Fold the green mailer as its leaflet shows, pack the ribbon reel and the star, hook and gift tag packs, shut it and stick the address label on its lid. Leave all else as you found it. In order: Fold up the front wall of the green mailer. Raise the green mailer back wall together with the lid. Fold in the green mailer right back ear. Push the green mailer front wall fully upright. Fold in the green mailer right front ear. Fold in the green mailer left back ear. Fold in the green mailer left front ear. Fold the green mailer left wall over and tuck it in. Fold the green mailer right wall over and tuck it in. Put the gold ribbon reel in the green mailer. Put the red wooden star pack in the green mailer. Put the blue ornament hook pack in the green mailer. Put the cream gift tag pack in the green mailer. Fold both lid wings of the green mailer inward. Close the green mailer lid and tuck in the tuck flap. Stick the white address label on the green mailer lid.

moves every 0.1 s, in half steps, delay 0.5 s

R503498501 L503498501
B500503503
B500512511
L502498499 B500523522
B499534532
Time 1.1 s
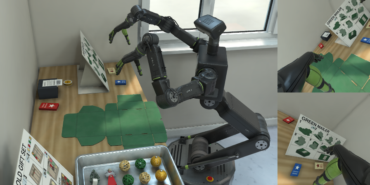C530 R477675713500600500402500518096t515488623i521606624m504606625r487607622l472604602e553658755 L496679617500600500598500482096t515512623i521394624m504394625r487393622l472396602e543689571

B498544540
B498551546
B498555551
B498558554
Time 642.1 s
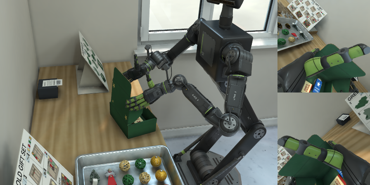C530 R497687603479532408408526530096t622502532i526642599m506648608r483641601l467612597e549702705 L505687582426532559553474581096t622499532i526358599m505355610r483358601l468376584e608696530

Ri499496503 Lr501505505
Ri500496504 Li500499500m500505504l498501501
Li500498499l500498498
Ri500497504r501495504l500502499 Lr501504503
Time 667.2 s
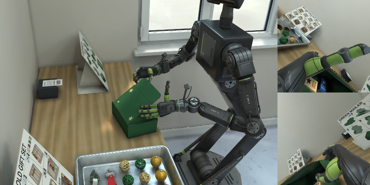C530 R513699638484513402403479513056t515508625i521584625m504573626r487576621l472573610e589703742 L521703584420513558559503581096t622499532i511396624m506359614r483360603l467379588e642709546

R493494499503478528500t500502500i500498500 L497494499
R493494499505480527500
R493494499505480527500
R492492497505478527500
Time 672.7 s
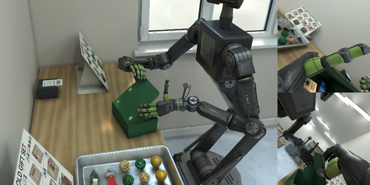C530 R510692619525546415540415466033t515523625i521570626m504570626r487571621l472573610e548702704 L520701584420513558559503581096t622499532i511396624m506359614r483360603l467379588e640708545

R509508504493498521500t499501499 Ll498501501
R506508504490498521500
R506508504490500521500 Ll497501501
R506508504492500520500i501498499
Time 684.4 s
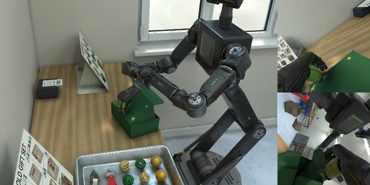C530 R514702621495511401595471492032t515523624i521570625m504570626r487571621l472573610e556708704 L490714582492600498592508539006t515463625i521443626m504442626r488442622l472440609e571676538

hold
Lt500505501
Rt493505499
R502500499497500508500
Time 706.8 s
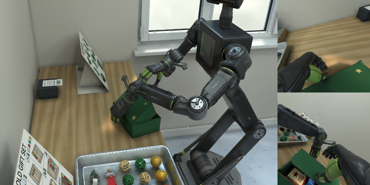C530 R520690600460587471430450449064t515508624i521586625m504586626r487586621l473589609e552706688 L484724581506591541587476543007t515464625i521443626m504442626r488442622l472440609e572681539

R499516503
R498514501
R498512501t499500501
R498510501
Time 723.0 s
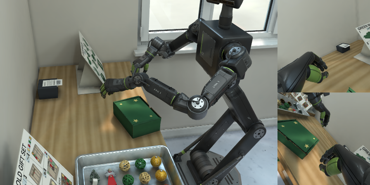C530 R509704649488599492419486444004t516536624i521555625m504556624r487558622l472560610e555694732 L468697595464585538593536506007t515464625i521442626m504442626r488442622l472440609e573680538

L479494533497516529500
L479496533496516527500
L477498534496516527500
L476498537497518529500
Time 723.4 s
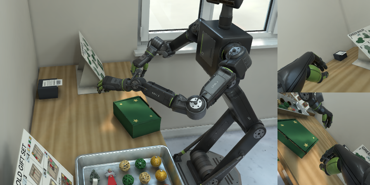C530 R509704650488599492418486444005t515537624i521557626m504557625r487558622l472560610e555694732 L463695602451576542581557491007t515464625i521442626m504442626r488442622l472440609e571681541

L476498537497518529500
L478496536496516527500
L484496530497512521500
L489496523499510516500
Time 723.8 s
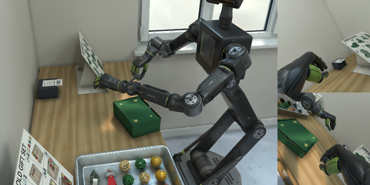C530 R509704650488599492418486444006t514536625i521557625m504557625r487558622l472560610e555694732 L457694609441566546566572480007t515464625i521442626m504442626r488442622l472440609e567678544

L495498512
L501498502499502503500
L504498498
hold
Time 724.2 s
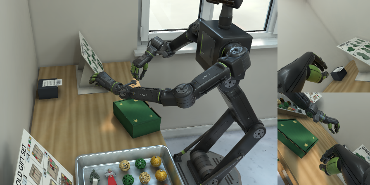C530 R509704650488599493418486444006t514536625i521557625m504558625r487558622l472560610e555694732 L451694617435555552546583470007t515464625i521442626m504442626r488442622l472440609e559673552

hold
hold
L504496498
R503498496
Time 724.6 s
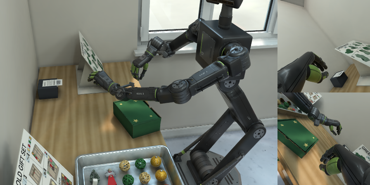C530 R509704650488599492418486444006t514536625i521557625m504558625r487558622l472560610e555694732 L449694621433550555539586468007t515464625i521442626m504442626r488442622l472440609e556672558

hold
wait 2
Lt500501500i500498500
Lt499511502i501486503m500492502r500504497l501501499
Lt499528502i502469502m500476503r502517483l504510493
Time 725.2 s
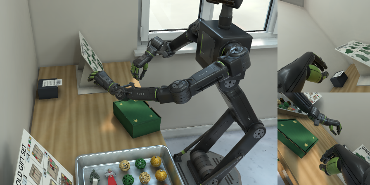C530 R509704650488599492418486444006t514536625i521557625m504558625r487558622l472560610e555694732 L449694621433550555539586467007t515464625i521442626m504442626r488442622l472440609e556672558

Lt500541500i502459499m501465502r502519464l508522476
Lt501538497i502466496m502465499r503513454l506520460
Lm502473497r501501464l502509461
Lr500498481l499499475
Lm501493498r500498494l500499492
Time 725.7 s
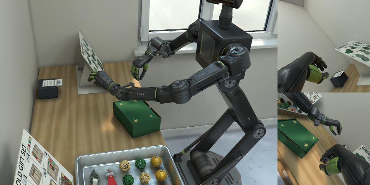C530 R509704650488599492418486444006t514536625i521557625m504558625r487558622l472560610e555694732 L449694621433550555539586467018t515469626i521434628m504438627r488445620l473441609e556672558

Lr500500498l500500498
Lr500500499l500500498
Ll500500499
Ll500499499
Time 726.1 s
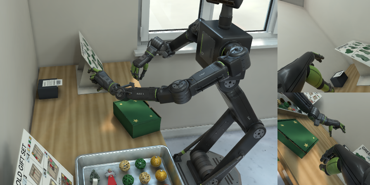C530 R509704650488599492418486444006t514536625i521557625m504558625r487558622l472560610e555694732 L449694621433550555539586467096t515510623i524395625m506398627r490461570l479463566e556672558

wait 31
L505498497
L505498493500498500500 B501500498
L507498487 B501499496
L508496485500498500500 B501499494
L511498481500496500500 B502499493
L513496478 B503498491
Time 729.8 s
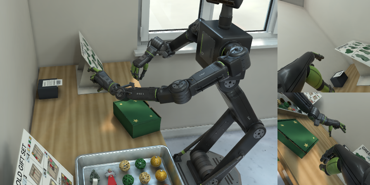C530 R509704650488599492418486444006t514536625i521557625m504558625r487558622l472560610e555694732 L449694621433550555539586467096t515512623i524395624m506394625r490460567l479461560e556672558

L512498471501496502500 B503498489
L514498466501494502500 B504498487
L518498464500494500500 B504497486
L518496460500494500500 B504497485
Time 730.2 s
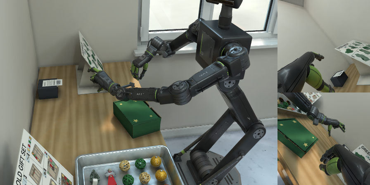C530 R508704651488599493418486445006t514536625i521557625m504558625r487558622l472560610e555694733 L449694620433551554539586467096t515512623i524394624m506394625r490460567l479461560e556672556

L520496456500494500500 B505497483
L521498453500494500500 B506496482
L520498450500492500500 B506496481
L521500449500492500500 B506496480
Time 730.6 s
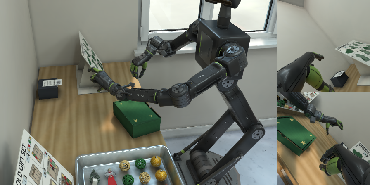C530 R507704655488599493416486447006t514536625i521557625m504558625r487558622l472560610e557694735 L449694620433550554538587468096t515512623i524394624m507394625r490460567l479461560e555674553

L526498444500492500500 B506496478
L527498442500492500500 B506496478
L527496442503492501500 B506496477
L526498440502490499500 B507495477
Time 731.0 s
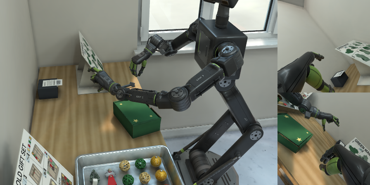C530 R506704662488599494414486452006t514536625i521557625m504558625r487558622l472560610e559694740 L449693620433550555538586468096t515512623i524394624m507394625r490460567l479461560e554677549

L526498440500490500500 B507495476
L526498440498490501500 B507495476
L526498440500492500500 B507495476
L527498437500492500500 B507495476
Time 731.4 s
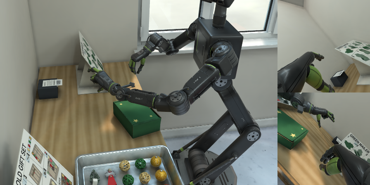C530 R504704670487599494411486457006t514536625i521557625m504558625r487558622l472560610e563694745 L449694620433551554539586467096t515512623i524394624m507394625r490460567l479461560e553679546

L526498440500490500500 B507496476
L527498442501490502500 B507496476
L526498440501490502500 B506496476
L524498441500492500500 B506495477
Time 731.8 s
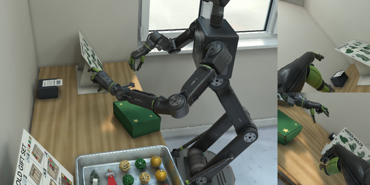C530 R503704680487599495408486464006t514536625i521557625m504558625r487558622l472560610e567694750 L449694620433551554539586468096t515512623i524394624m507394625r490460567l479461560e552682544

L526498444500492500500 B506495478
L523496448500492500500 B506496479
L522498451500492500500 B506496480
L520498452500492500500 B506496480
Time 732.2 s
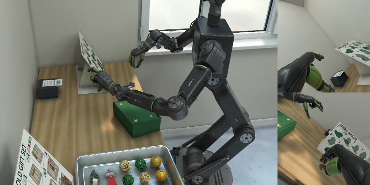C530 R503704690487599496405486471006t514536625i521557625m504558625r487558622l472560610e572694755 L449694620433550555539586468096t515512623i524394624m507394625r490460567l479461560e551684543

L520500456500492500500 B505497482
L520496459500494500500 B505497483
L518496460500494500500 B505497485
L514498466500494500500 B504497486
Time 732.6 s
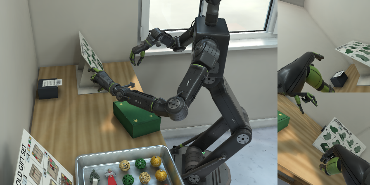C530 R504704699487599497404486477006t514536625i521557625m504558625r487558622l472560610e577694759 L449694620433550555539586468096t515512623i524394624m507394625r490460567l479461560e550684542

L514500470500496500500 B503498487
L513496473501496502500e514488484 B503498489
L512498479 B503498491
L507498483500498500500 B502499493
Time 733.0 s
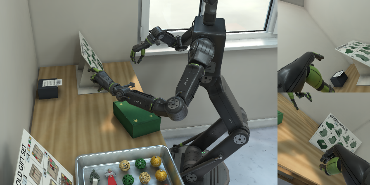C530 R505704706486599498403486483006t514536625i521557625m504558625r487558622l472560610e581694763 L449694621433550555539586468096t515512623i524394624m507394625r490460567l479461560e550684541

L505496488500498500500 B501499495
L506498490 B501499496
hold
hold
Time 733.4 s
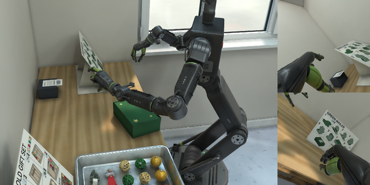C530 R505704711486599498402486486006t514536625i521557625m504558625r487558622l472560610e584694765 L449694621433550555539586468096t515512623i524394624m507394625r490460567l479461560e549682541

hold
hold
hold
hold
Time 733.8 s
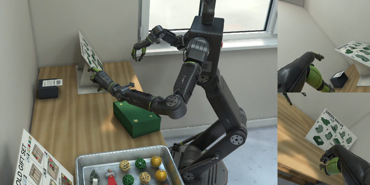C530 R506704714486599499402486488006t514536625i521557625m504558625r487558622l472560610e585695766 L449694621433550555538587468096t515512623i524394624m507394625r490460567l479461560e549681541

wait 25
L488502508t500485502i500509501m500510500
L473508518t500483502i500512501m500512500
L454516530t500484501i500513500m500512500
L443520538t500489500i500511500m500512500
L438520540t499489500i500512500m500512500
